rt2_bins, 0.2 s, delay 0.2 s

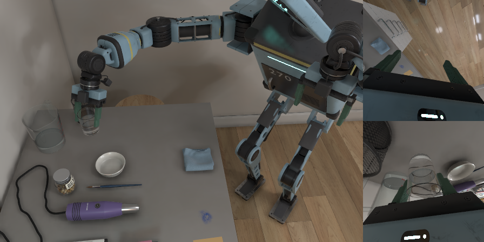R 721 -466 97, 42 15 -89, -34 94 0, 68. L 405 188 319, 0 0 -100, 0 100 0, 110. Camera 1143 350 917, -54 -48 -69, -66 75 0

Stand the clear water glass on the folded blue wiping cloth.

0 115 156 128 128 128 128 108 128 128 128 128 128 128 0
